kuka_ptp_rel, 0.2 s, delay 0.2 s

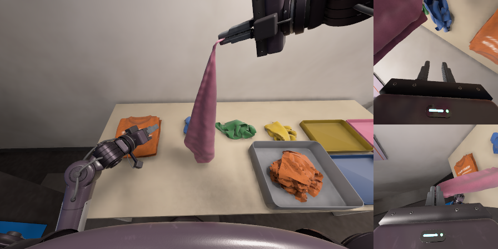R joints 142 66 -109 116 -36 26 20, 508 -95 640, 48 76 -44, -20 -39 -90, 2. L joints -17 14 9 132 -45 -33 -110, 492 149 299, 81 -44 -39, 17 81 -56, 31. Torso joints 845. Base. Head 0 50. Camera 131 -1 757, 64 0 -77, 0 -100 0

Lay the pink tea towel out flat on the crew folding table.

R: PTP_REL {A1 -0.81, A2 -1.15, A3 -0.21, A4 -3.03, A5 0.77, A6 5.51, A7 -2.56}
R: GRIP(0.0)
L: PTP_REL {A1 -0.02, A2 2.13, A3 0.22, A4 -1.79, A5 -1.23, A6 3.95, A7 -4.00}
L: GRIP(36.0)
